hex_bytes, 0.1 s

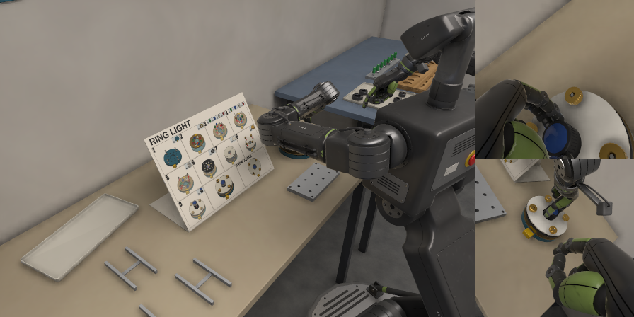R 508 575 1196, 3 100 -1, -98 3 22, 0, tips 33 78 94, 28 110 122, 5 40 64, -10 38 59, -22 38 55. L 217 707 1232, 1 100 -1, 86 -1 -51, 34, tips 14 -18 124, 23 -68 125, 6 -67 125, -10 -43 55, -22 -41 51. Base. Camera 1614, -1 55 83, 100 2 0

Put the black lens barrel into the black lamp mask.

800800800800800800FFF8008008008008008008008008008008008008008008008047E8800800800800CC9800800800800800800800800800800800800800800800800800800
